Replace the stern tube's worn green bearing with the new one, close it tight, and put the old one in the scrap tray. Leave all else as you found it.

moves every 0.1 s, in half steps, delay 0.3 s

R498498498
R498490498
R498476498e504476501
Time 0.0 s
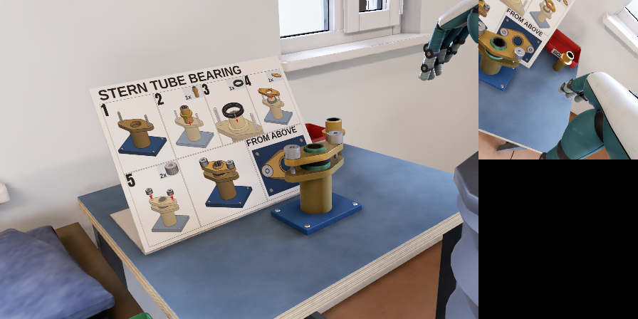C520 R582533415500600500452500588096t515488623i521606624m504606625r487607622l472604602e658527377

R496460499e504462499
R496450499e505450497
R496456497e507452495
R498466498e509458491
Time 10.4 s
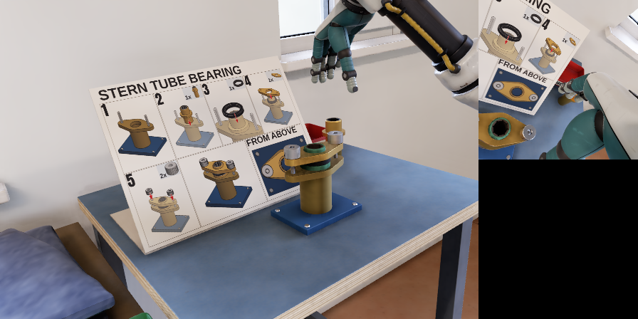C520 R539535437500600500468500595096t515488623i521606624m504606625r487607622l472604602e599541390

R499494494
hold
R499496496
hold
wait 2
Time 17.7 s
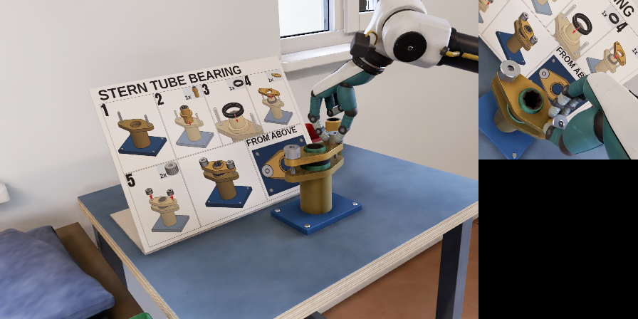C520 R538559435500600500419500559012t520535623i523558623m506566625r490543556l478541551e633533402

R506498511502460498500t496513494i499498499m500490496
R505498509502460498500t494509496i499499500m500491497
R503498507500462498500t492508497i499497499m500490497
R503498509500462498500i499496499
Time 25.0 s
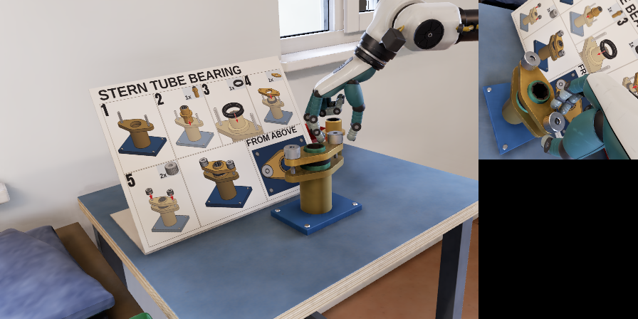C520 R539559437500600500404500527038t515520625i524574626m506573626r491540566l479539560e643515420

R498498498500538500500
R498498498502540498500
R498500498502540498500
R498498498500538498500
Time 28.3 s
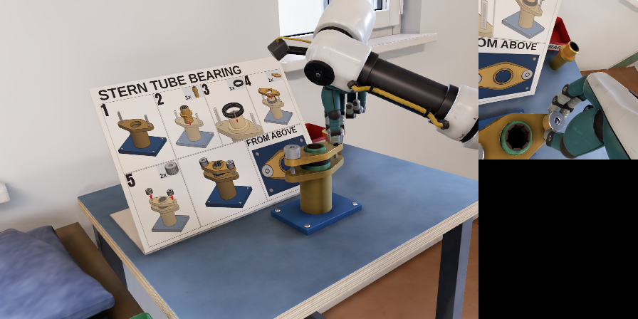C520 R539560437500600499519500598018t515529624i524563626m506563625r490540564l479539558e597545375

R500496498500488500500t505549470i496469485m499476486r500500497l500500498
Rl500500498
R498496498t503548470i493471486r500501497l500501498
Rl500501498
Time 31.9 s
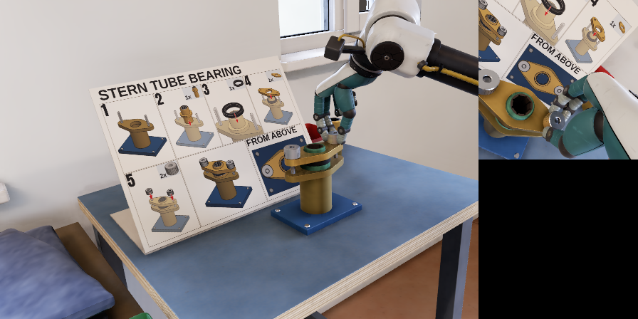C520 R539560437500600500446500584017t519531624i522564626m503561625r489543556l478542551e623541389

R497496495498460500500t499516496i497487496m501493497
R499496496500460500500t499516495
R499496496500462502500t499519494m500492497l500499500
R499496496500462502500t500521493i498486495m500491496
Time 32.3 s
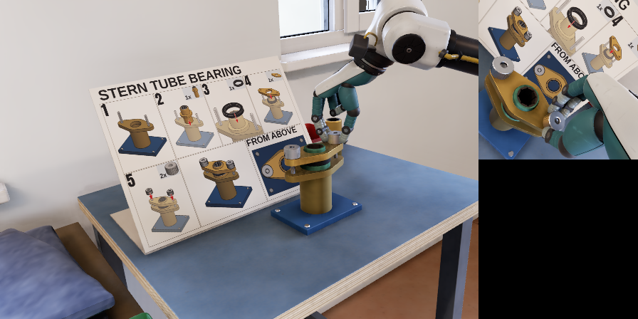C520 R539560437500600500422500563018t519530624i524563626m506563625r490544555l478543550e632534401

R499496496500460500500m500490496
R498496498500460500500
R498496498500460500500
R498496498500462500500
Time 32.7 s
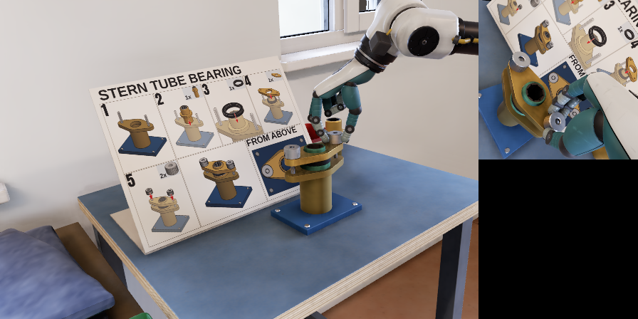C520 R539560437500600500407500538019t517529624i524563626m506563625r490544555l478542550e640521414

R498496498500462500500
R498496498500460500500
R498496498500460500500
R498496498500460500500
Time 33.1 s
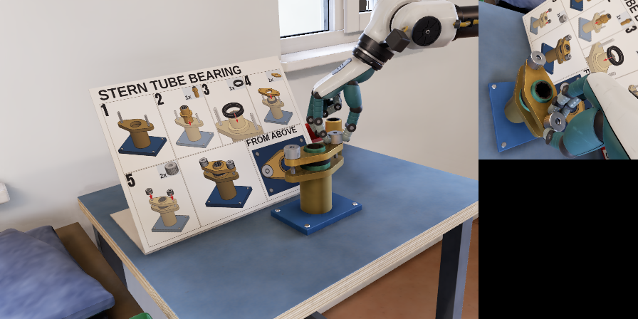C520 R539560437500600500401500510018t517529624i524562626m506563625r490544555l478542550e643508425

R498496498500460500500
R498496498498462500500t500520494
R498496500498462500500
R498496500500460500500
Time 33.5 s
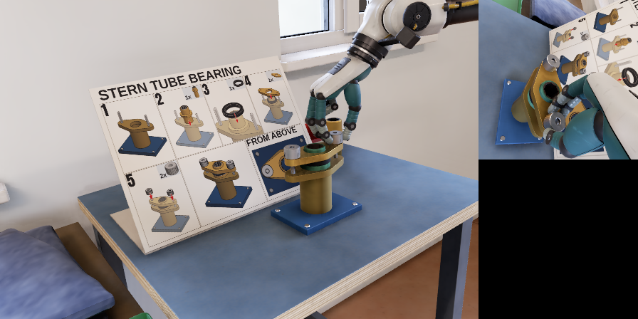C520 R539560437500600500402500481018t517529624i524562626m506563625r490544555l478542550e641501431

R498496500500460500500
R500496500500460500500
R498496500500460500500
R498494500500460500500
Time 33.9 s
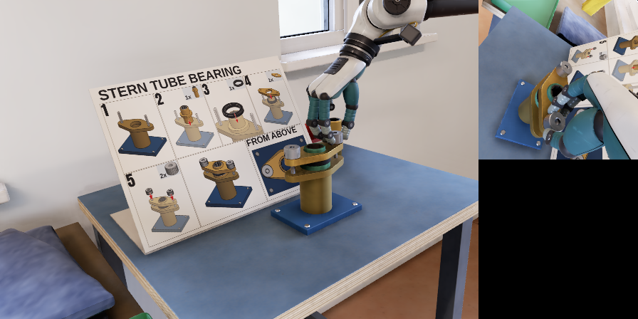C520 R539560437500600500411500454019t517529624i524562626m506563625r490544555l478542550e636503432

R498494498500462500500t499521493i497487496m500491496
R498494498502462500500
R498494498502460500500
R498496498500460500500
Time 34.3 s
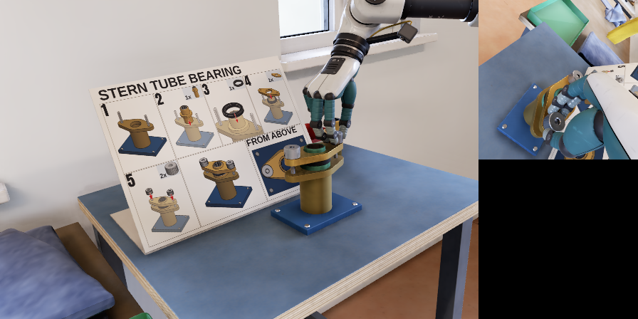C520 R539560437500600500428500431019t517529625i524562626m506563625r490544555l478542550e630509430

R496494497500460500500
R496494497500460498500
R496494497500460498500
R496494497500464500500
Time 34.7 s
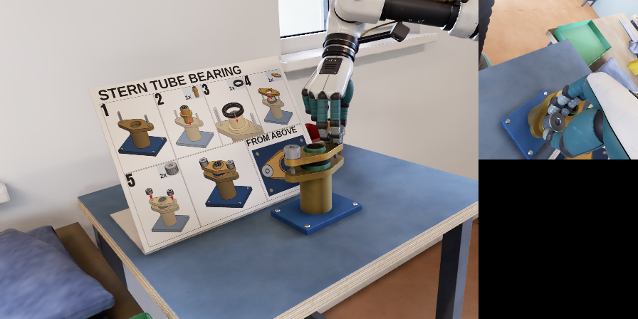C520 R539560437500600500450500413019t516529624i523562626m506563625r490544555l478542550e621515428

R496494497500478500500
Rt498521493
R496494497502498500500
R496494497502500500500
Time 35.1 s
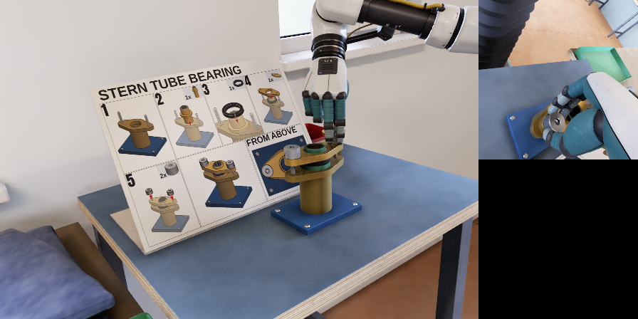C520 R539560437500600499474499404019t517529625i523562626m506563625r490544555l478542550e610520425

hold
Rt498516495i499490497m500493497
Rt499505499i500497499m500498499
Rt500499500i500501500m500501500
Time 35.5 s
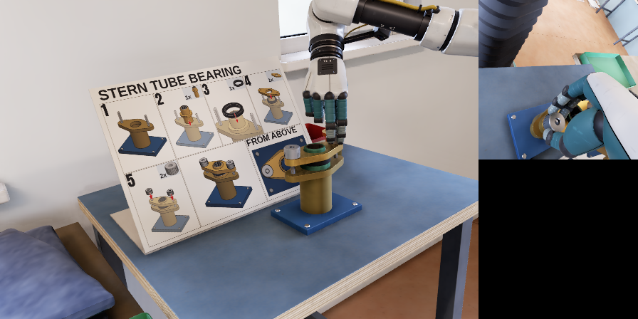C520 R539560437500600500480500402019t516529625i523562626m506563625r490544555l478542550e609521424

Rt500497500i499503500m500503500
R498496498t500496500i499505500m500505500
Rt499492499i499512499m500509500r500498504l501498502
Rt499493499i500509499r500496505l501498505
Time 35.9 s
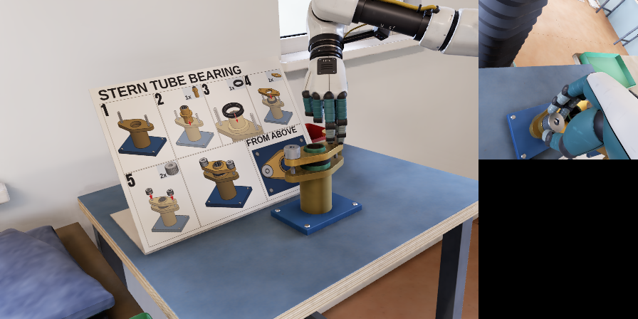C520 R539559437500600500481500402023t517526625i524564626m506564625r490544555l478542550e609521424

Rt499497500i500504500r500499504
Rt499501500r500500502l501499506
Rr500500502
Rr500500502l500500503
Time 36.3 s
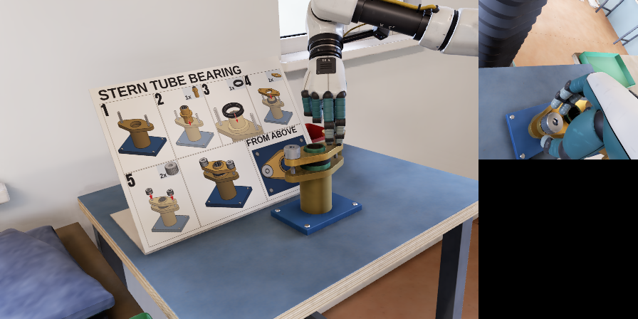C520 R539559437500600500480500402040t516519624i523574625m506573625r490541560l478540554e609521424

Rr500500502
Rr500500502l500500501
R500496498500502500500r500500502
R500496498500516500500r500500502
R500498498500530500500
R502498498500538500500r500499501
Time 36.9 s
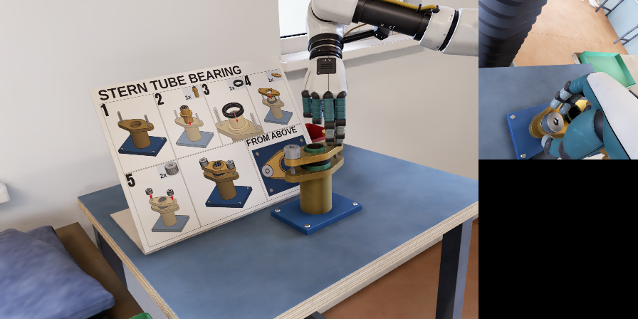C520 R539559437500600500480500402038t515520624i523573626m506573625r490541563l478539559e609521424

R502496498500540500500r500499501
R501496496500540500500
R499496496500540500500
R500498498500538500500
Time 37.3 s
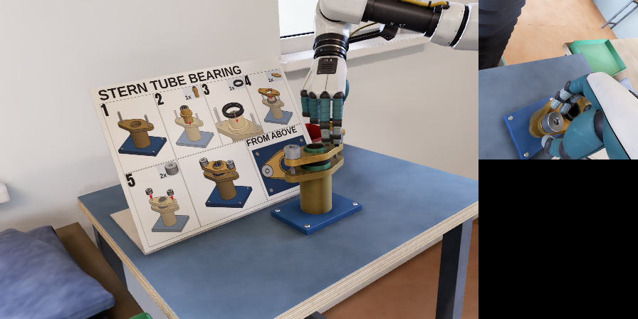C520 R539559437500600500463500407038t515520624i523573626m506573625r490541565l478539559e615518426

R500498498500538502500
R500498498502538502500
R500496498502540500500
R498498498500540500500
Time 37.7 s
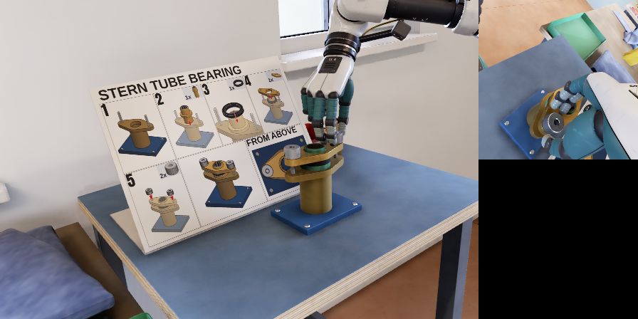C520 R539559437501600500438500422038t515520624i523573626m506573625r490540566l478539559e625512429

R499498496500538500500
R498498498500538500500
R498498498500538500500
R498498498500538500500
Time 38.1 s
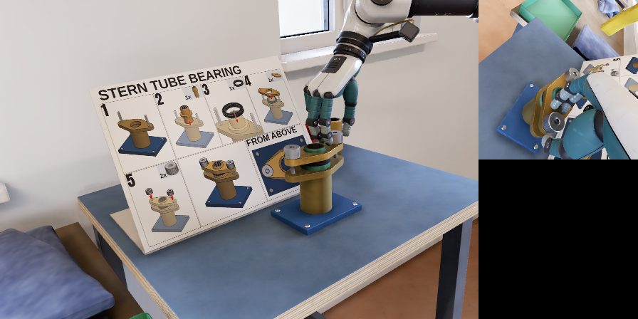C520 R539559437500600500418500443038t515520624i523573626m506573625r490540566l478539559e634505431

R499498496500540500500
R498496498502540500500
R498498498502540500500
R498498498500540500500
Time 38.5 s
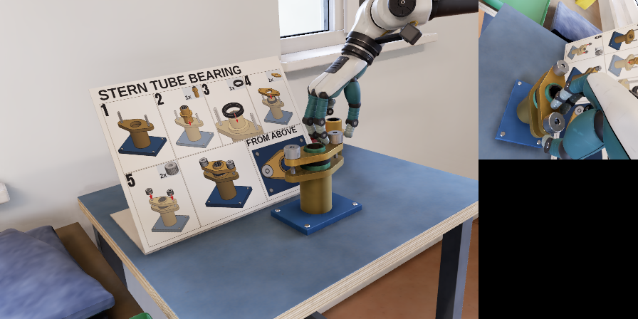C520 R539559437500600500406500467038t515520624i523573626m506573625r490540566l478539559e639500432

R498498498500538500500
R498498498500538500500
R498498498500540500500
R496498497500540500500
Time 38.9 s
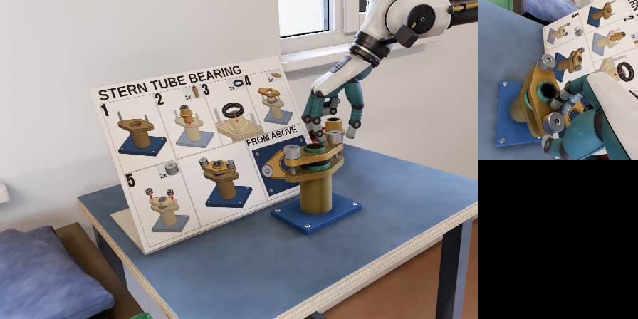C520 R539559437500600500400500496038t515520624i523573626m506573625r490540566l478539559e642502429

R496498497502538500500
R496498497502538500500
R498498498500540498500
R498498498500540498500
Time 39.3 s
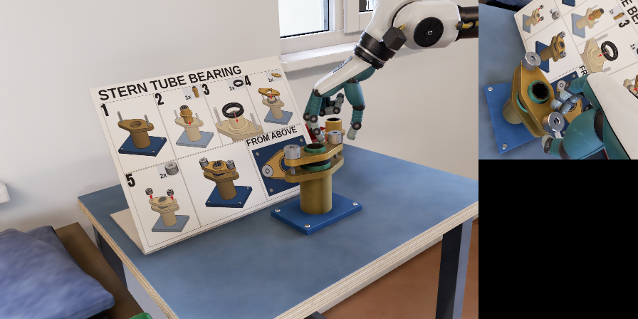C520 R539559437500600499402500521038t515520624i523573626m506573625r490540566l478539559e643513422

R498498498500538498500
R498500498500538500500
R498500498502538500500
R498500498502538498500
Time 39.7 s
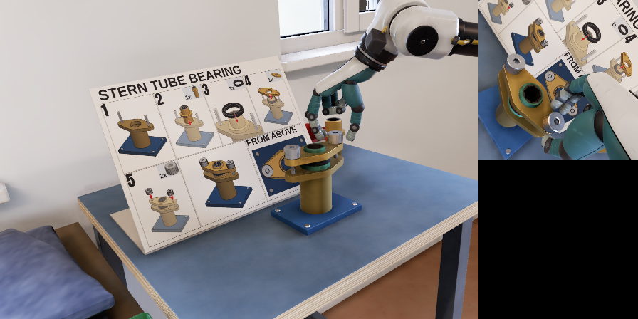C520 R539559437500600499412500548038t515520624i523573626m506573625r490540566l478539559e637527409

R498498498500538498500
R496498497500540498500
R496498497500540500500
R496498497500538500500
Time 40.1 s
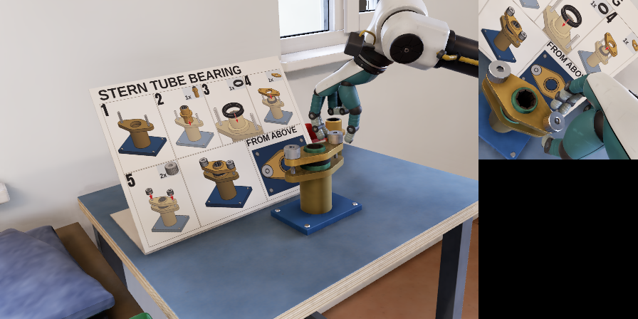C520 R539559437500600500431500572038t515520624i523573626m506573625r490540566l478539559e628538395

R498498498502538498500
R500498498502540498500
R500498498500540498500
R498498500500538500500
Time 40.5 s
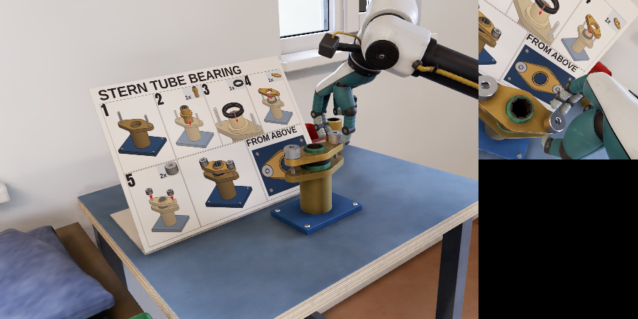C520 R539559437499600499454500589038t515520624i523573626m506573625r490540566l478539559e618543385

R498498500500538500500
R498498498500540500500
R498498498500540500500
R498498498500538498500
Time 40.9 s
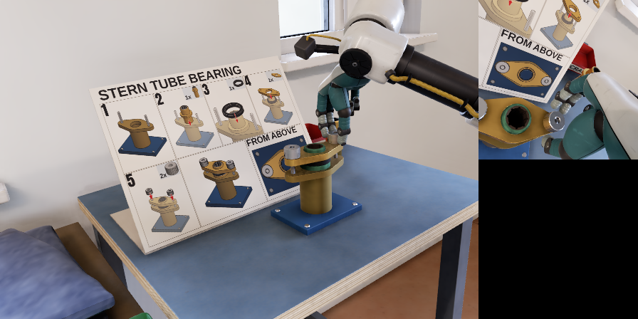C520 R539559437500600500478500598038t515520624i523573626m506573625r490540566l478539559e608545378

R498498498500536498500
R498496498500524500500
hold
hold
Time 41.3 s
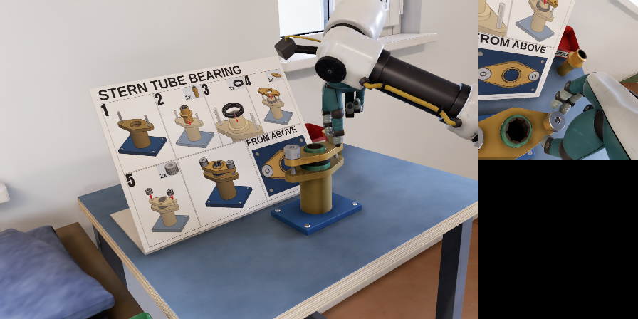C520 R539559437500600500510500600038t515520624i523573626m506573625r490540566l478539559e599545375

hold
hold
R500498498t500504500i501493499m500495500
R500498500
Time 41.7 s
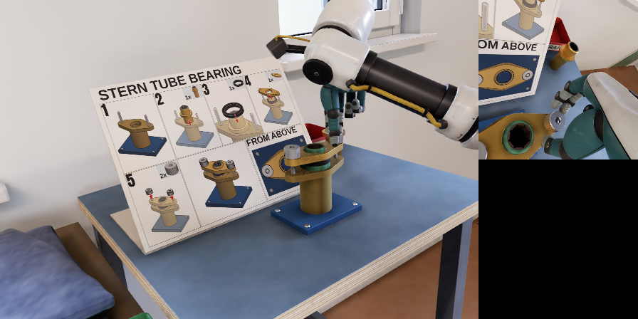C520 R539559437499600500520500598038t515520624i523573626m506573625r490540566l478539559e596545375

Rt500504500i500494500m500495500
R500496498t500504500i500496500m500495500
R501496496i500496500m500495500
Rt500504500i500495500m500495500
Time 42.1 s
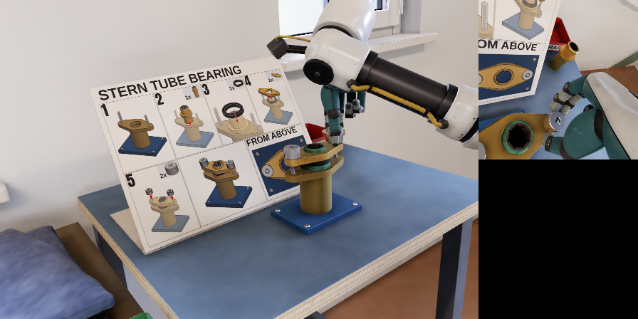C520 R539559437500600500520500598031t515523624i524568625m506570625r490540566l478539559e596545375

Rt500504500i499500500m500500499
Rt500504500m500501499
R499498496500498500500t500505499i499495499m500496499
R498498498500484498500t501510497i499490498m500491498r500500497l501501498
R500498498500470500500t501515495i499488496m500488496
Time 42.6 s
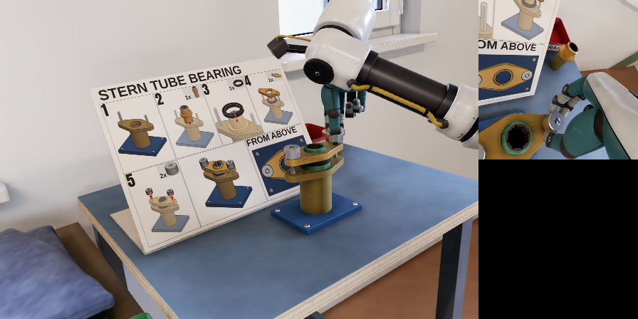C520 R539559437500600500520500598022t515528624i524565626m506565626r490540566l478539559e596545375

R500498498500462500500m500490496r500500497l501501497
R500496498500460500500i499490497r500500497
R498496498500460500500m499492497r500500497l500500498
R499496496502460500500r500500497l500500498
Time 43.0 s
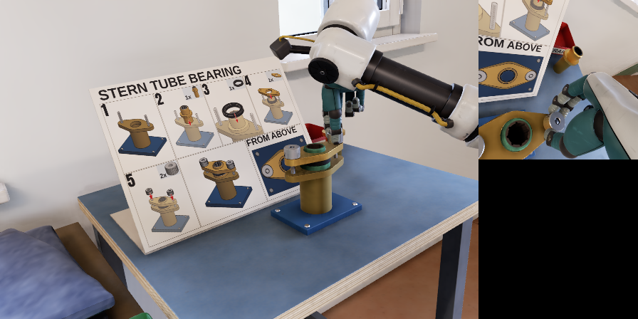C520 R539559437500600500513500599020t515529624i524564626m506565625r490540564l479539558e599545375

R499496496502460500500
R500496498500460500500i498491497r500501497l500501498
R500496498500460502500
R498496498500460502500
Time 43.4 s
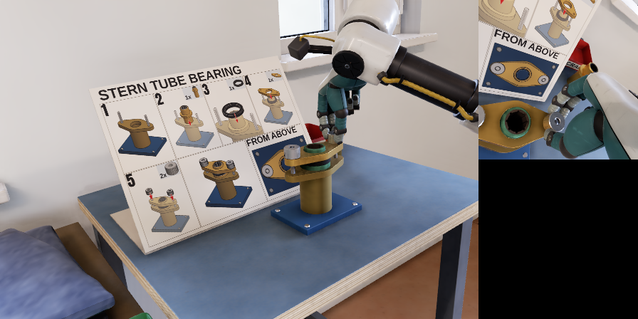C520 R539559437500600500481500598019t515529624i525563625m506564625r490540560l479540555e607545378

R498496498500462500500r500501498l500501498
R498496498500462500500
R498496500500460500500
R498496500500460500500r499502499
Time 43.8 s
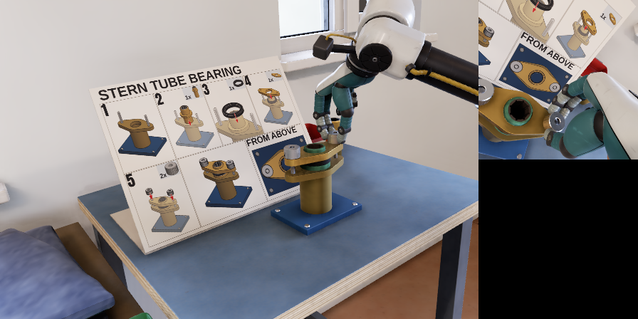C520 R539559437500600500454500589019t515529624i524563625m506564625r490541558l478541553e617543385

R500496498500462500500
R500496498500462502500
R498496498500460502500
R498496498500460500500
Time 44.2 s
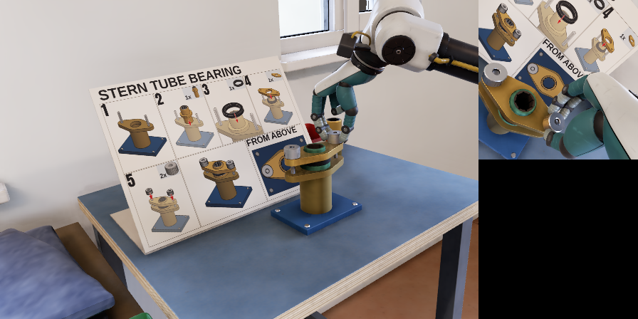C520 R539559437500600500431500572019t516529624i524563625m506563625r490542556l478542551e628538395

R498496498500460500500
R498496498500462500500
R498496498498462500500
R498496498498462500500
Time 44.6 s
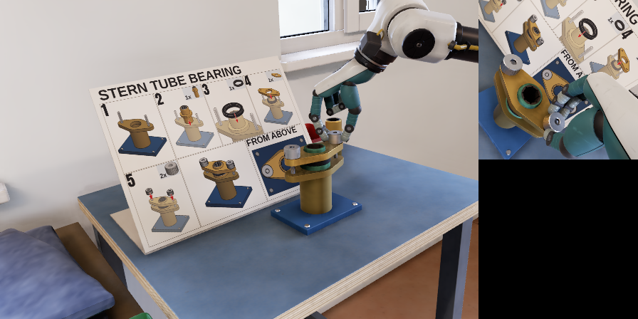C520 R539559437500600500415500553019t516529624i524563625m506563625r490543556l478542551e637527409

R498496498500462500500
R498496498500460502500
R498496498500460502500
R498496498500460500500
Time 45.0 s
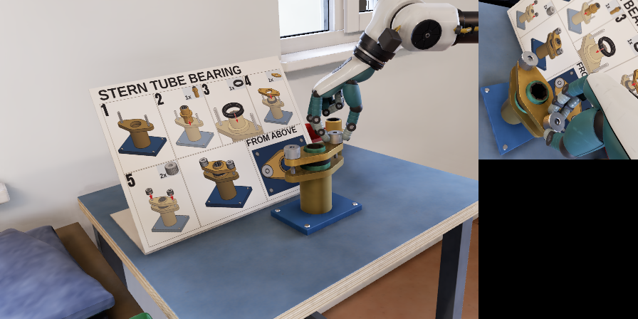C520 R539559437501600500403501523019t516529624i524563625m506564625r490543556l478542551e642513421

R496496497500462500500t499516495
R496496497500462500500
R498496498500460500500
R498496498500460500500
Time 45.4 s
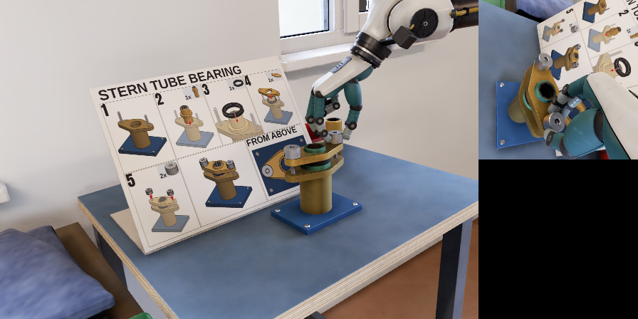C520 R539559437500600500400500495019t516529624i524563625m506564625r490543556l478542551e642502430

R496496499500460500500
R496494497500462500500
R498494498500462500500
R498496498500460500500
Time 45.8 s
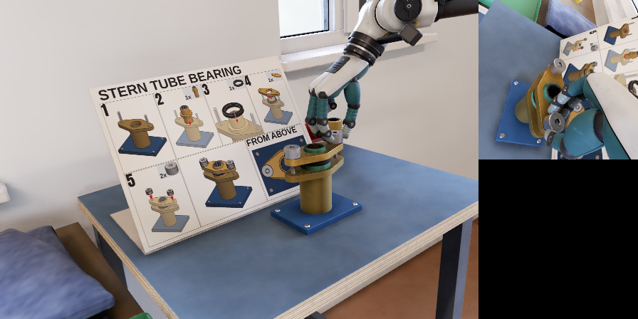C520 R539559437500600500405500470019t515529624i524563625m506564625r490543556l478542551e639500432

R498496498500460500500
R498496498500460500500
R498496498500460500500
R498496498500460500500
